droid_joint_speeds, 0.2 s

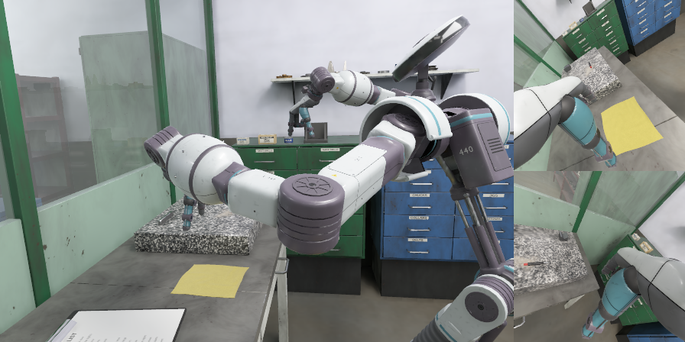R joints 124 31 -77 113 -112 97 -102, 674 15 1250, 0 0 -100, 100 0 0, 83, tips 21 -14 152, 22 125 154, 8 55 93. L joints -38 67 75 104 110 -80 -50, 419 667 1071, -2 1 -100, -73 69 2, 85, tips 21 14 152, 22 -129 153, 9 -55 93. Torso joints 474. Camera -533 1104 1401, 80 -56 -19, -58 -81 -4

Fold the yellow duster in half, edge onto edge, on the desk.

[0.02, 0.00, 0.01, -0.01, 0.01, 0.01, -0.01, 0.30, 0.000, 0.000, 0.000, 0.000, 0.000, 0.000, 0.000, 0.000, 0.000, -0.16, 0.02, 0.08, -0.03, 0.12, 0.05, -0.12, 0.28, 0.000, 0.000, 0.000, 0.000, 0.000, 0.000, 0.000, 0.000, 0.000, -0.007]
